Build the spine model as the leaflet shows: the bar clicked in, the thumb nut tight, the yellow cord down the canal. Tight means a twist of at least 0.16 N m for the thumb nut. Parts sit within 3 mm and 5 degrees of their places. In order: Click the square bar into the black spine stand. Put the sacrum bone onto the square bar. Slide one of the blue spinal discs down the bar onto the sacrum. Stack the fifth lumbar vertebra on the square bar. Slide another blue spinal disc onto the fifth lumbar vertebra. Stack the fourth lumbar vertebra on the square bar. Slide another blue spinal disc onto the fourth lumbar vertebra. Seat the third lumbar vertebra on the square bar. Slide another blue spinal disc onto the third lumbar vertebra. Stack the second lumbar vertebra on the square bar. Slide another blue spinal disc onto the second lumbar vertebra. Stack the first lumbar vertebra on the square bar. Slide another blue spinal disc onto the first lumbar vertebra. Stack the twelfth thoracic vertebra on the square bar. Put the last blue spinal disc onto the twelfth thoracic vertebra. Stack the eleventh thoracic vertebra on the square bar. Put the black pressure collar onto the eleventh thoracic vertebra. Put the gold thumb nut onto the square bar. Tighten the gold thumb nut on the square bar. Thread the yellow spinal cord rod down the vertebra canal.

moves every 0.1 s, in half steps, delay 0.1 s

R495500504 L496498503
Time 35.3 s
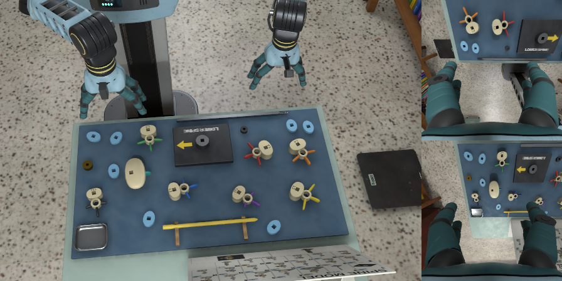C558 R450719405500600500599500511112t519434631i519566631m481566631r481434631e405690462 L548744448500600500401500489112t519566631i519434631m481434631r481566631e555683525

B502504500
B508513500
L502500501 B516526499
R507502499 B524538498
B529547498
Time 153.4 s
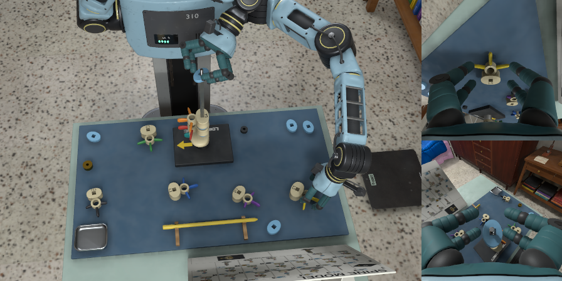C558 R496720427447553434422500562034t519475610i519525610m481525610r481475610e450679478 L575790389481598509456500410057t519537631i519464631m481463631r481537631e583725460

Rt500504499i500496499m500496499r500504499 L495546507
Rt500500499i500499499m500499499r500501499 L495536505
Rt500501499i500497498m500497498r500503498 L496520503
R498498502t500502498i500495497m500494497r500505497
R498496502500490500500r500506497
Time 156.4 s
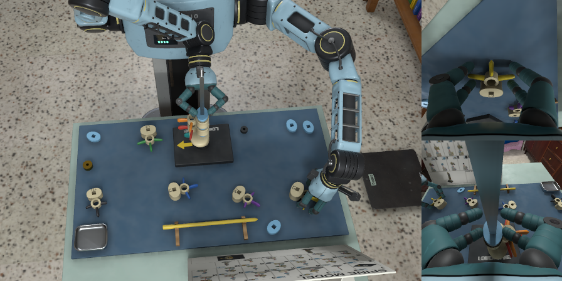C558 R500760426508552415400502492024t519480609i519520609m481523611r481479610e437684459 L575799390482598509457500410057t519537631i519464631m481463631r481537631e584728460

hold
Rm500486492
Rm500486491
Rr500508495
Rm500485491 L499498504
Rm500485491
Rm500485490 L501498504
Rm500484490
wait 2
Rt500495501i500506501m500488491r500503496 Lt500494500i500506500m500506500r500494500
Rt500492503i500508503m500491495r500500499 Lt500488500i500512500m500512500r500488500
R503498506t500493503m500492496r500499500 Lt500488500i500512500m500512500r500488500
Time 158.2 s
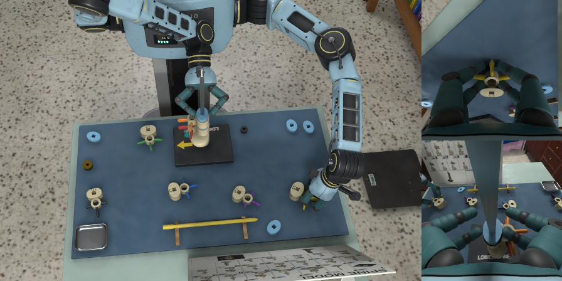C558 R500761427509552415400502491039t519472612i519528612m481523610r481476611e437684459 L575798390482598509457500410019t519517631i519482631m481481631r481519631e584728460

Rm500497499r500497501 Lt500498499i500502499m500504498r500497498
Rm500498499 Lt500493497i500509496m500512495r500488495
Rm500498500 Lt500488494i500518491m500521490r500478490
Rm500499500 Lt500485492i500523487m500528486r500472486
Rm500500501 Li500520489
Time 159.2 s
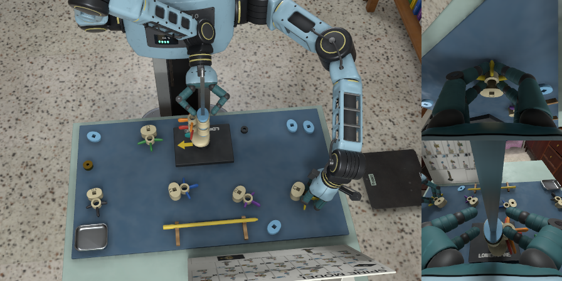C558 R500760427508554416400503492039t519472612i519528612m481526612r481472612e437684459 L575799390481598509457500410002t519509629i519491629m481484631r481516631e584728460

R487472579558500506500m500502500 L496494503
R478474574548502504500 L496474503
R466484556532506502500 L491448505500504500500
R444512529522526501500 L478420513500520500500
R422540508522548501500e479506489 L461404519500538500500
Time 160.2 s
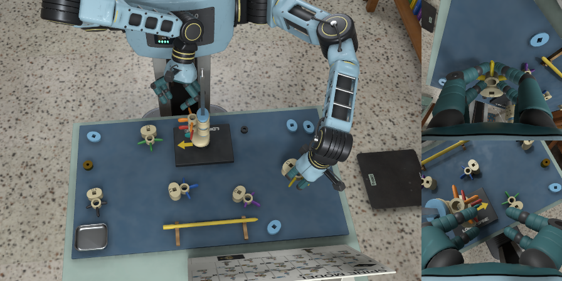C558 R481767441485586451406502534040t519472612i519528612m481528612r481472612e421687453 L565778394486598515425500433002t519509629i519491629m481484631r481516631e583719462

R402556491524578487500 L423420536502586500500e472458496
R400552495522580485500 L420418542502586500500
R398548494520580483500 L419416546502586500500
R395546498519578480500e388538509 L416414551502586500500
R393544500517578478500e378540524 L416414557502586500500
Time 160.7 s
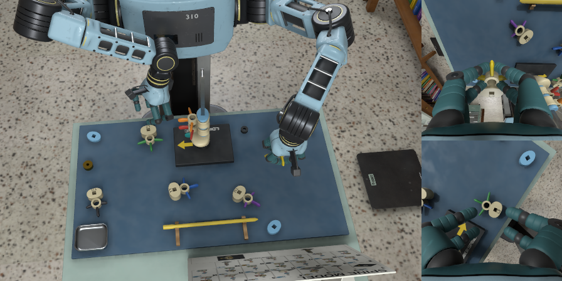C558 R459779439474595482443500582040t519472612i519528612m481528612r481472612e406694449 L549760402499598520400500493002t519509629i519491629m481484631r481516631e578711462

R393542502513578478500e368550537 L413414565502586500500
R393540504509578477500e353582547 L412412571502586500500
R394540506507578475500e342618562 L412406573502586500500e461440517
R392542508503578474500e343648588 L410400569502586500500e444422525
R388542509501576476500e357664622 L407392560502584500500e425410530
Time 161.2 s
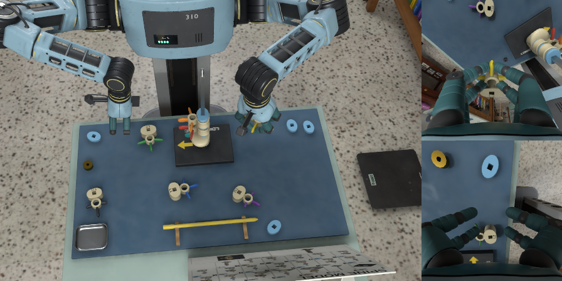C558 R437788440488599502495497600040t519472612i519528612m481528612r481472612e377707457 L532742415511598517414501551002t519509629i519491629m481484631r481516631e574702464

R384542511497572477500e383662648 L405384550502584500500i500518491m500527486e411414533
R392538510496554485500 L406376536502584500500e395422530
R410532510497534492500 L408372526502584500500e388438521
R441520506498516500500 L405372518502580500500e369444529
R471510502 L401380515502572500500e340446547
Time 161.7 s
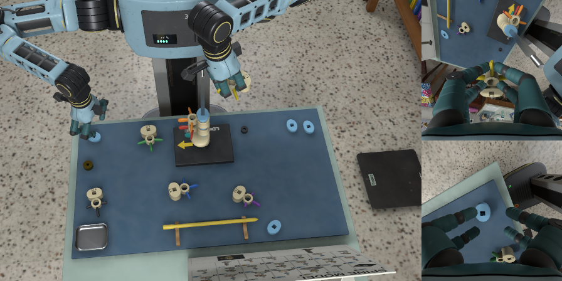C558 R417796442504600503534495594040t519472612i519528612m481528612r481472612e354737484 L513717423519598509457500590002t519509629i519491629m481484631r481516631e556685471

L392414526500556500500e352458553
L390454540498538500500e383478543
L407500544e434492526
R502498502 L435528536500510500500e470496514
L467530522e489498507
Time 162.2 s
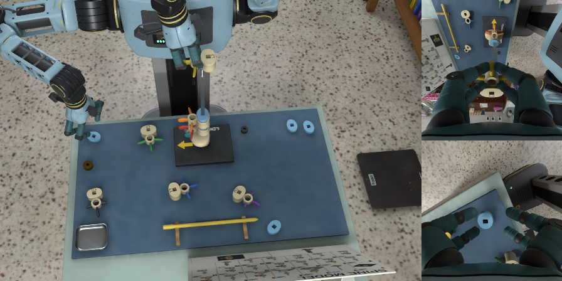C558 R414797442503600503535496593040t519472612i519528612m481528612r481472612e354740488 L492705429522598502488500599002t519509629i519491629m481484631r481516631e531677479

L487518510
L497506506500500502500
hold
hold
hold
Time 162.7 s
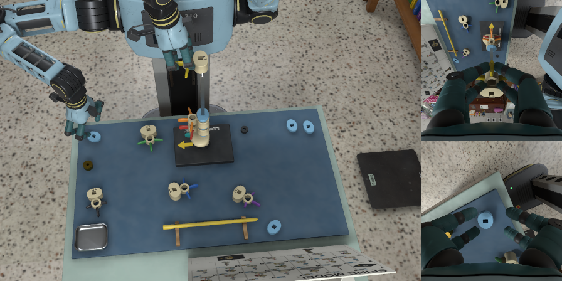C558 R414797442502600503535496594040t519472612i519528612m481528612r481472612e354740488 L489709430521598502489500599002t519509629i519491629m481484631r481516631e530677480

hold
hold
R506498501 L504500501
hold
hold
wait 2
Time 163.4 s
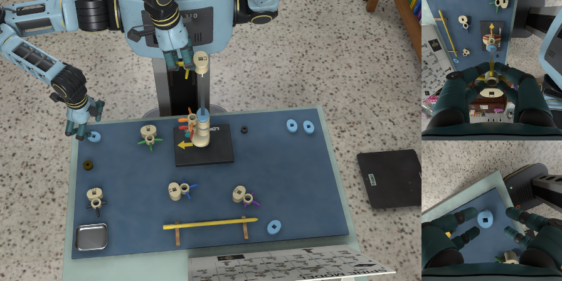C558 R415797442502600503535496594040t519472612i519528612m481528612r481472612e354739487 L489709430521598503489500599002t519509629i519491629m481484631r481516631e530677480

R497510492496498501500 L503504504498500500500
R494520483494498503500 L505512505496500501500
R494532481493498505500 L505522505
R498538488 L506530503
R499538496 L504534503
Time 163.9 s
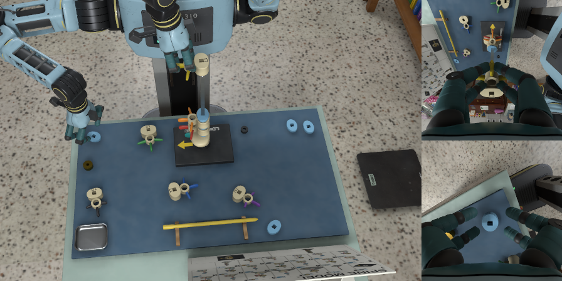C558 R414800439501600501534499594040t519472612i519528612m481528612r481472612e354739486 L489711430520598501489501599002t519509629i519491629m481484631r481516631e532676481

R500532500 L502536502e518506486
L502538502
R502508502 L501540504
L502546502
Rr500501500 L502554502
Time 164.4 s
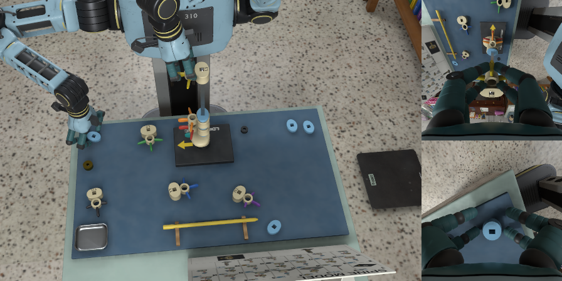C558 R413805438500600500534500594039t519472612i519528612m481528612r481472612e354739485 L489718430520598501489502599002t519509629i519491629m481484631r481516631e535677479

L502578500
L502602500e524516473
L502622502
Rt500501500 L502628502
L502620502
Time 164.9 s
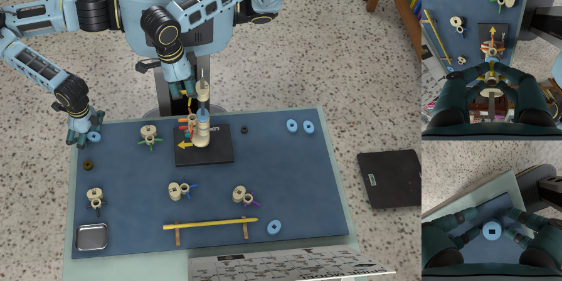C558 R413805438500600500534500594039t519472612i519528612m481528612r481472612e354739485 L490735430521598501489501599002t519509629i519491629m481484631r481516631e539679476

Rr500501499 L502604502
L502578502e496512481
Rt500501499 L500554502
L502528502500500500500
Rr500499501 L502512502
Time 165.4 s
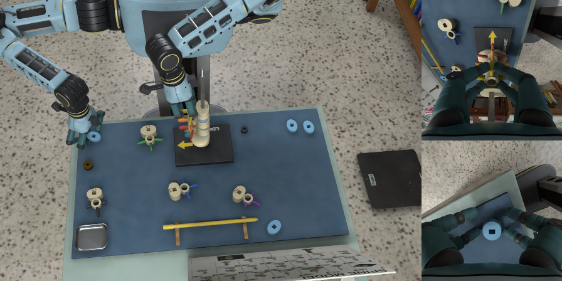C558 R413805438500600500534500594038t519473612i519527612m481527612r481473611e354739485 L489756430521598501489501599002t519509629i519491629m481484631r481516631e540682471

hold
Rt500499501
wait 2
Lt500492497i500514494m500521491r500479491
Rm500501501 Lt500508504i500498503m500508499r500493499
Lt500527507i500471507m500479505r500521505
Ri500501501 Lt500547504i500456506m500461504r500540504
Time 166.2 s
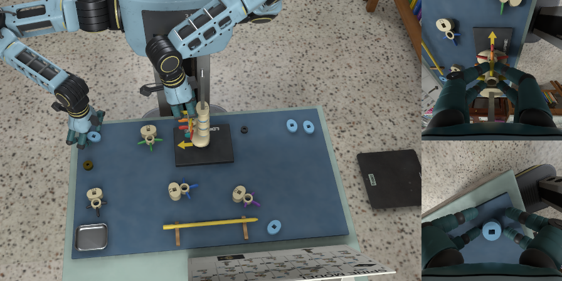C558 R413805438500600500534500594038t519473611i519527611m481527611r481473611e354739485 L490757430521598501489501599003t519510630i519491630m481484631r481517631e540683470

Lt500547499i500454501m500453500r500546500
Rr500498501 Lt500530496i500466496m500464496r500535496
Rt500498501 Lt500516496i500478495r500520495
Lm500491497r500509497
Li500493498
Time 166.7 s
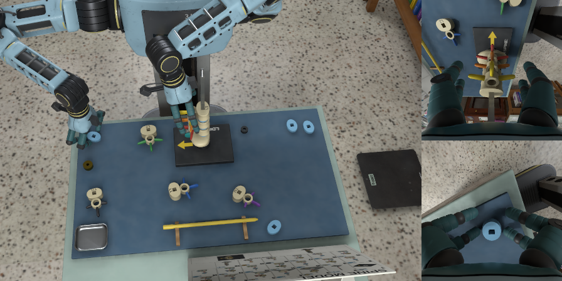C558 R413805438500600500534500594038t519473611i519527611m481527611r481473611e354739485 L490757430521598501489501599105t519562632i519441633m481438633r481562633e540683470

Rt500509498i500491498m500491498r500509498 L492490501t500489499i500509499m500510499r500490499
Ri500490498m500490498 L478470499
L474466480500498502500t500489499i500510499m500510499r500489499
Rt500505499i500494499m500499499r500502499 L485476450500494502500t500489499i500510499m500510499r500489499
Rt500501498i500498498m500496497r500504497 L519504420499486504500t500488496i500511499m500511499r500488499e490528466
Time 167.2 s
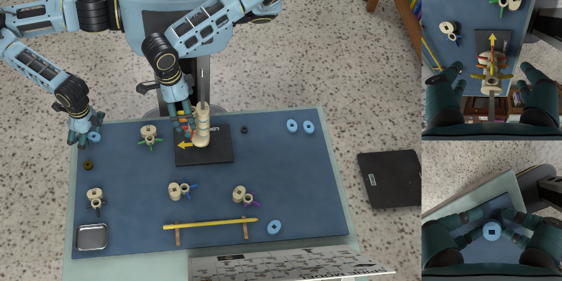C558 R413805438500600500534500594024t519480610i519520610m481522611r481478611e354739485 L488755430521598501489501599095t519555631i519444632m481444632r481557631e538683470

Rt500501498i500499497m500495496r500506496 L562532399499476506500t500487492i500512496m500512496r500487494e517532462
Ri500499498 L599552392497468510500t500483484i500512489m500512489r500486488e550544454
L619562391494462511500t500486485i500517482m500517482r500483483e578560448
Rm500495498 L634578391493460509500t500492502i500506500m500506500r500495501e588576443
L636588387490458511500t500498500i500506496m500506496r500490498e588586447
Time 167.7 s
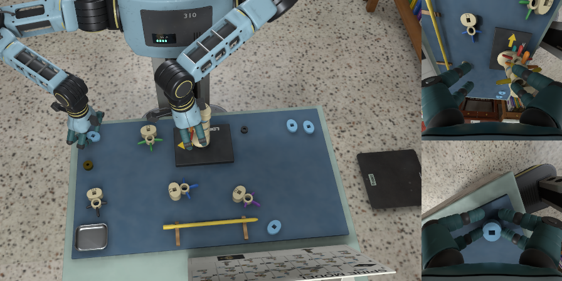C558 R413805439500600499534500594018t519483608i519517607m481522609r481478610e354739485 L496757411515599505473499596055t519534617i519462623m481462623r481541621e542690462

Rt500501500i500499500m500495498 L503504494500500500500t500498499i500504498m500504498r500491497
Rr500503499
hold
hold
Rm500496499
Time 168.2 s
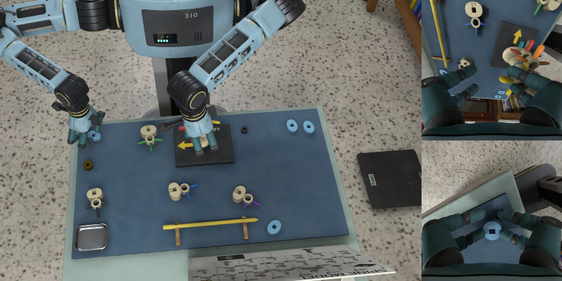C558 R413805439500600500534500594016t519484608i519516607m481519608r481482608e354739485 L500758409514599508469496595043t519529615i519470618m481470618r481540620e544693460

hold
hold
L503498494i500499500
Rt500498501i500502501m500499500r500501500 L503494496
R500502498t500493503i500507503m500504502r500496503 L502488498
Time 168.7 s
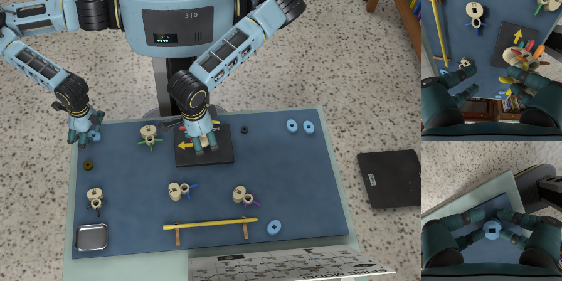C558 R414805439500600499534500594016t519484608i519516607m481519608r481481608e354739485 L500758410514599508469497595043t519529615i519470617m481470617r481540620e544692460

Rt500489504i500511504m500507503r500492504 L502480498
Ri500510504m500507504r500491504 L503470496
R500500500i500507502m500507504r500492503 L503464494
Rt500497501m500504502r500496501 L503460492
R502498502t500498501i500503501m500502501 L503460492
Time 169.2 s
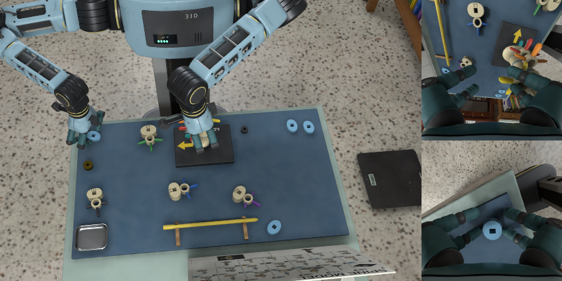C558 R413805438500600500534500594034t519475611i519524611m481526611r481475611e354739485 L500755409514599507469498595043t519529615i519470617m481470617r481540620e545691461

R502498502 L503472496t500499499i500501499m500500499r500491496
Li500502499m500501499
Lt500500498i500501496m500501496r500499497
Lt500500499i500500499m500500499r500500499
Lt500500499i500500497m500500497r500500498
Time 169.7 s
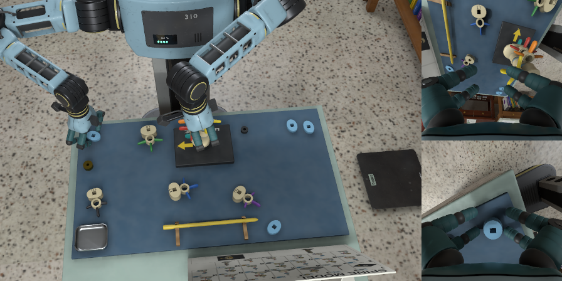C558 R413805438500600500534500594039t519472612i519528612m481528612r481472612e354739485 L500750408514599507469498595041t519528614i519471616m481471616r481528615e544691461

hold
L501498504500492500500i500500499m500500499r500500499
L503496508500480500500t500497499i500503499m500503499r500497499
L502496512500464498500t500499500i500501500m500501500r500500499
L504496515500450498500t500498498i500504498m500504498r500496498
L504496515500440498500t500499499
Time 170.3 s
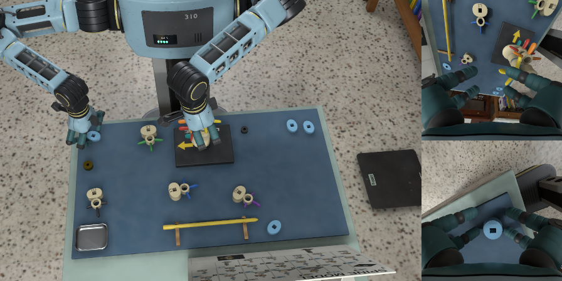C558 R413805438500600500534500594039t519472612i519528612m481528612r481472612e354739485 L501749409513599508461498592038t519527613i519472614m481473613r481527613e544690462

L504494513500436498500i500503498m500503498
L504494513501434496500t500501500i500498499m500498499r500502499
L504494513501432496500i500498500r500503500e504500501
L502496514501432496500
L502496514500432498500
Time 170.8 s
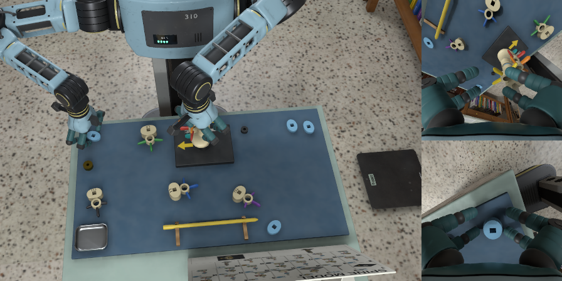C558 R413805438500600500534500594039t519472612i519528612m481528612r481472612e354739485 L501748411511598514425499566037t519527612i519474612m481474612r481526612e544689463

L504496515502434498500e514502500
L504494515502434498500e516502500
L504494515502434498500
L504494513502434498500e520502503
L504494515502438498500e522504503
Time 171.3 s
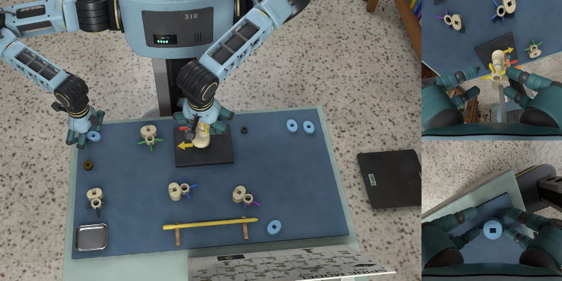C558 R413805438500600500534500594039t519472612i519528612m481528612r481472612e354739485 L501748414504598519403500524038t519527612i519473612m481473611r481527612e547689463

L504496515502446500500e522502503
L504496513502460500500
L503498508502476500500
hold
hold
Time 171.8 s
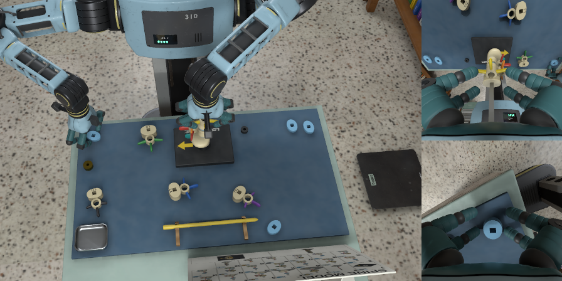C558 R413805438500600500534500594040t519472612i519528612m481528612r481472612e354739485 L501747416498598520401500489038t519527612i519473612m481473611r481527612e550689465

hold
hold
hold
hold
Rt500500499m500499499 L501498504
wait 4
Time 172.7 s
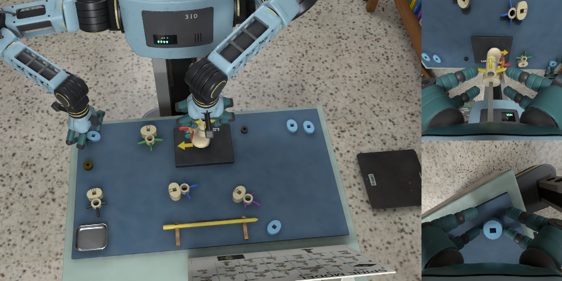C558 R413805438500600500534500594039t519473611i519528612m481527611r481472612e354739485 L501747416498598521401500488038t519527612i519473612m481473611r481527612e550689465

Rt500499501i500499500m500501501 Lt500502502i500498502m500498502r500502502
Lt500511511i500489511m500490511r500510511
Lt500525517i500475518m500475518r500525518
Ri500500499 Lt500534515i500467516m500467516r500533516
Lt500530508i500471510m500470510r500530510
Lt500515503m500484504r500515504
Li500493501
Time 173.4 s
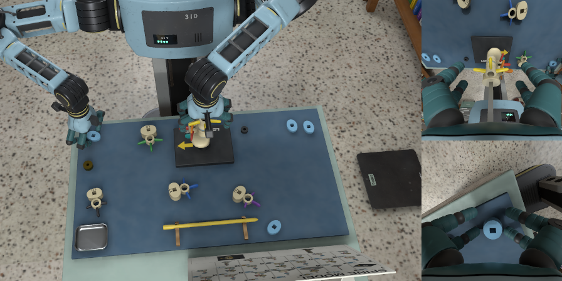C558 R413805438500600500534500594039t519472612i519527612m481528612r481472612e354739485 L501747416498598521401500488102t519561630i519443630m481442630r481558630e550689465

Ri500500501 Lt500500501i500497500m500497500r500503500
hold
Lt500488500i500512500m500512500r500489500
Rm500500499 Lt500488500i500512500m500512500r500488500
Lt500489500i500511500m500512500
Lt500490499i500510499m500511499r500490499
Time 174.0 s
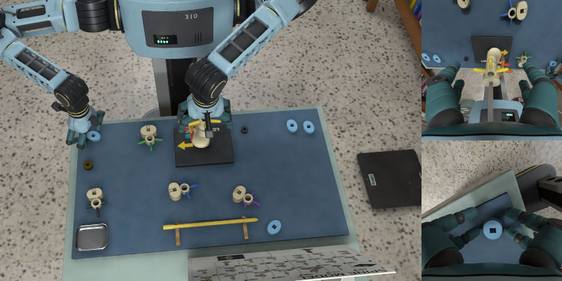C558 R413805438500600500534500594039t519472612i519527612m481528612r481472612e354739485 L501747416498598521401500488098t519557632i519442632m481443632r481557632e550689465

Ri500501500 Lt500489500i500511500m500511500r500490500
Lt500489500i500511500m500512500r500489500
Rm500501501 Lt500489500i500512500m500511500r500488500
Lt500498500i500503500m500504500r500497500
Lt500495500i500507500m500508500r500493500
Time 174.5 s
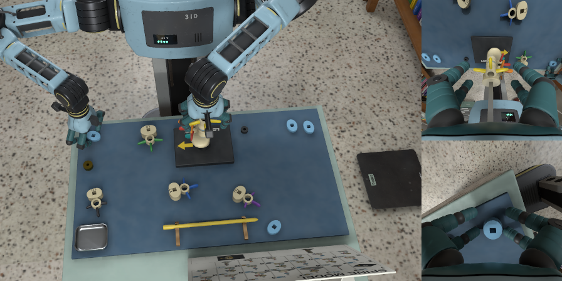C558 R413805438500600500534500594039t519472612i519527612m481527611r481472612e354739485 L501747416498598521401500488071t519543631i519456631m481457631r481545631e550689465

Lt500499500i500501500m500501500r500499500
Lt500495500i500507500m500507500r500493500
Lt500498500i500502500m500501500r500498500
L501508508t500497499i500505499m500506499r500495499
L502522518498498500500t500501500i500499500m500498500r500500499
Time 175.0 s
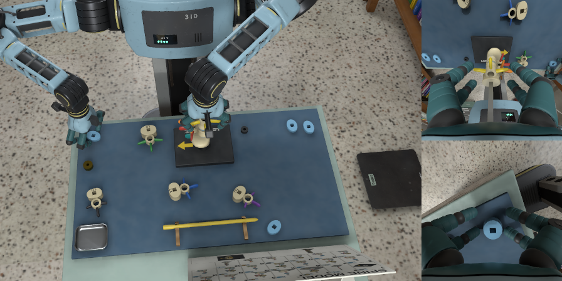C558 R413805438500600500534500594040t519472612i519528612m481528612r481472612e354739485 L501747416498598521401500488057t519537631i519463631m481465631r481537631e550689465

Rt500501499 L503536527t500501500i500499500m500498500r500501500
L503544527
L501542522500498502500e521510495
L502538516e519516490
Rt500499501 L501526510e515516490
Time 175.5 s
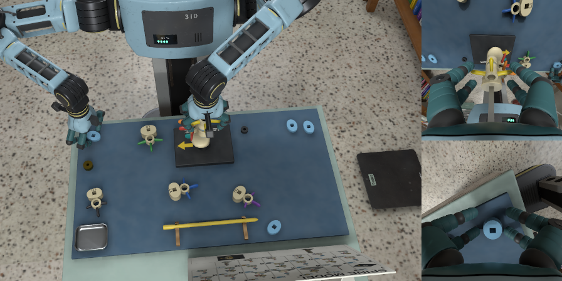C558 R413805438500600500534500594039t519473611i519528612m481528612r481472612e354739485 L501753420498598520401500487057t519537631i519463631m481464631r481537631e553689465

L503516506500500500500e509510493
hold
hold
hold
Lt500494500i500506500m500506500r500494500
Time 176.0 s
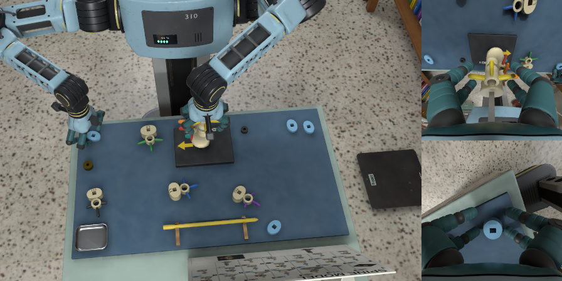C558 R413805438500600500534500594040t519472612i519528612m481528612r481472612e354739485 L501757421497598520401500486058t519537631i519463631m481463631r481537631e556691464

Lt500488500i500512500m500512500r500488500
Rm500499500 Lt500488500i500512500m500512500r500488500
Lt500488500i500512500m500512500r500488500
Lt500488500i500513500m500512500r500487500
Rt500501499m500500499 Lt500488500i500513500m500512500r500487500
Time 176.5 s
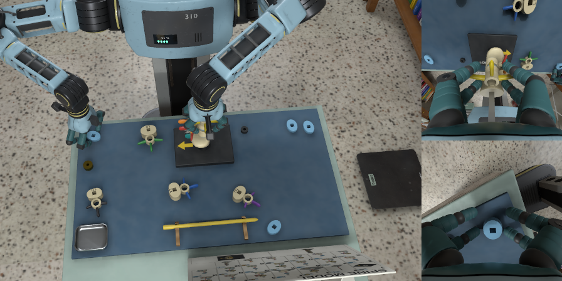C558 R413805438500600500534500594040t519472612i519528612m481528612r481472612e354739485 L501757421497598520401500486034t519525631i519474631m481475631r481526631e556691464

Rm500500499 Lt500497499i500504499m500504499r500496499
Lt500492497i500512496m500512496r500488496
Lt500488494i500519490m500521490r500479490
Rt500499501 Lt500484492i500525487m500527486r500473486
Rm500501501 Lt500489495i500519490m500526487
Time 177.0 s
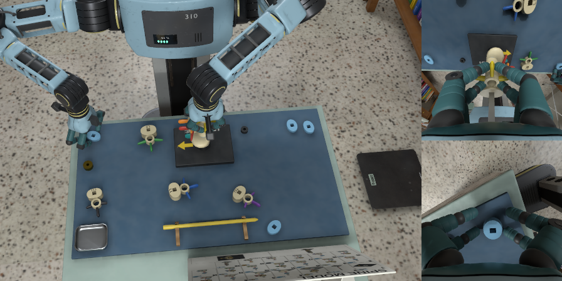C558 R413805438500600500534500594039t519473611i519528612m481527611r481472612e354739485 L501757421497598520401500486003t519510628i519491628m481484630r481517631e556691464

Ri500499500 Li500517491r500474487
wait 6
L501496504
L499486504
L499474504
L500460502
Ri500501500 L500452502500502500500
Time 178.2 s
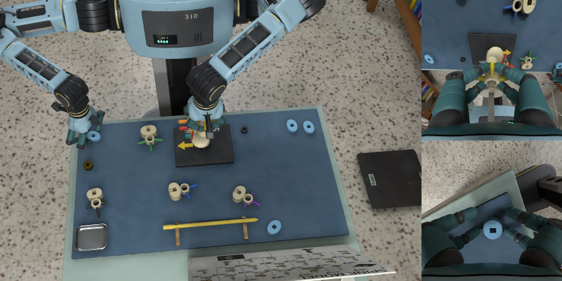C558 R413805438500600500534500594039t519472612i519527612m481528612r481472612e354739485 L501756421497598520401500486002t519510628i519492628m481484630r481516630e555690465

L500436502
L502420502500504500500
L501408504
Rt499500500 L501402504500504500500e478482513
L501402504e474482511
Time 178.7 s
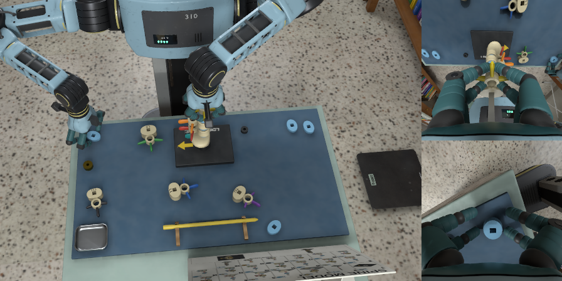C558 R413805438500600500534500594039t519472612i519528612m481528612r481472612e354739485 L501742421497598520401500488002t519510628i519492628m481484630r481516630e554688467

L502402502e471486508
L502408502e469490504
Rt501500500 L502416502e469492502
L501430504e472494500
L501446504e476496499
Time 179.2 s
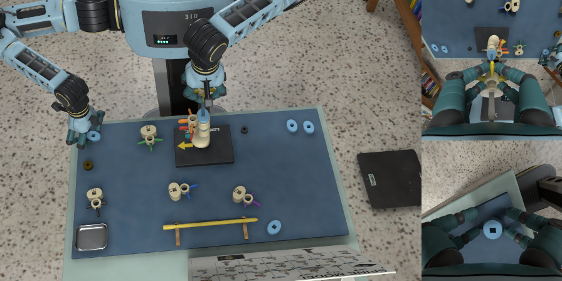C558 R413805438500600500534500594039t518473612i519528612m481528612r481472612e354739485 L501725421497598520401500489002t519510628i519492628m481484630r481516630e549685469

L501466504e484498498
Le490500499
L502494502
hold
Li500514493
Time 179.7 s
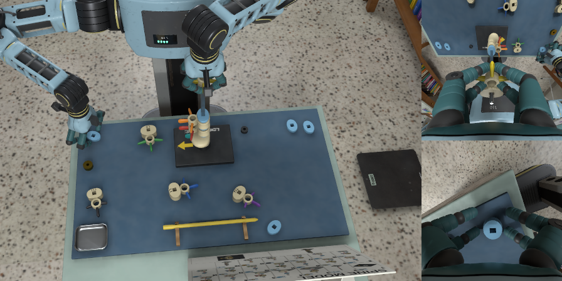C558 R413805438500600500534500594039t519473612i519528612m481528612r481472612e354739485 L501717421498598520401500489002t519510628i519492628m481484630r481516630e546684469

Rm500499500
hold
Rm500499499 L503502504
L501504504500508500500
L497502504500522500500
L490500503500538500500
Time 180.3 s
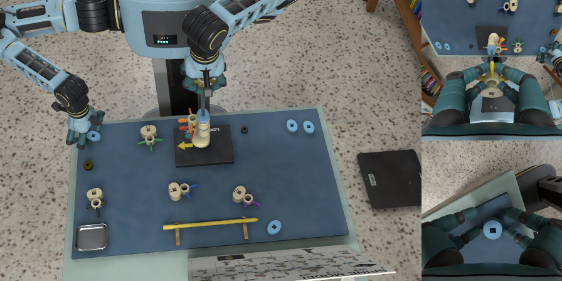C558 R413805438500600500534500594039t519473612i519528612m481527612r481472612e354739485 L501717421498598520401500490001t519510628i519492628m481485630r481516630e547684469

L484500502500552500500
Rm500501501 L479500505500560500500
L479500507500564500500
L481502510502566500500e475504493
L482502512502566500500e476502495
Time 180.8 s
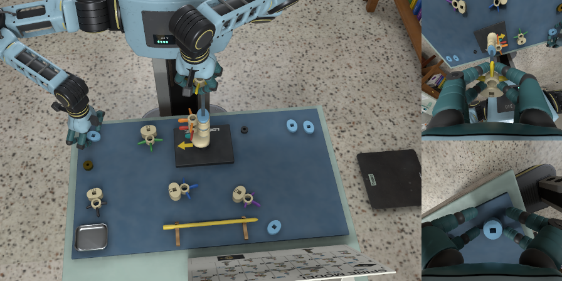C558 R413805438500600500534500594039t519473612i519528612m481527612r481472612e354739485 L497717421505598520403500524001t519510628i519492628m481485630r481516630e542686466

L482502514502566500500e478500499
L482500516502566500500e480500501
L483500518502566500500e481498504
L485500518500566498500e485496504
L487500520500566498500e491496505
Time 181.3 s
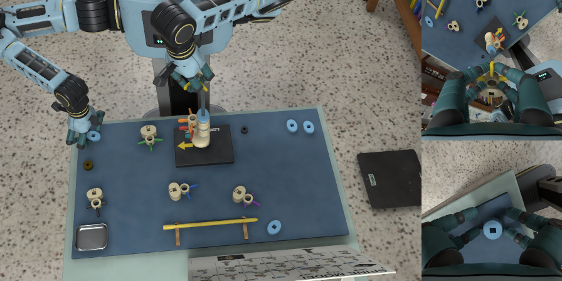C558 R413805438500600500534500594039t519473612i519528612m481528612r481472612e354739485 L494717424514598517424500566001t519510628i519492628m481485630r481516630e538686466

L489500521500566498500e495494507
L489498523502566498500e494488515
L491500525502566498500e498486518
L493500525502562498500e502488516
L497500522500556498500
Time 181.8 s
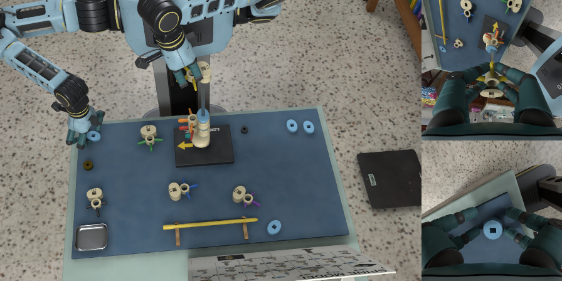C558 R413805438500600500534500594039t519473612i519528612m481528612r481472612e354739485 L491718427521597510458500591001t519509628i519492628m481485630r481516630e537684469

L500498516500540498500
L501498510500524498500
hold
hold
hold
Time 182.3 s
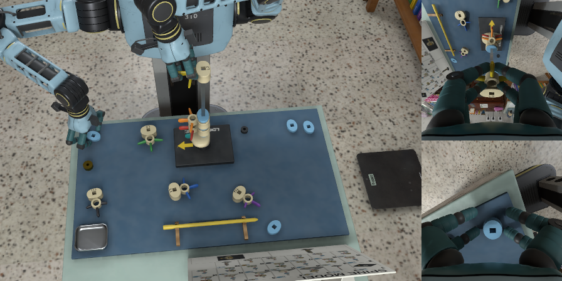C558 R413805438500600500534500594039t519473612i519528612m481528612r481472612e354739485 L490718430525597503489500599001t519509628i519492628m481485630r481516630e538683470

L500500502
L500502502498498502500
L500510502
Rm500500499 L502518502
R502498502 L502526502
L502532502
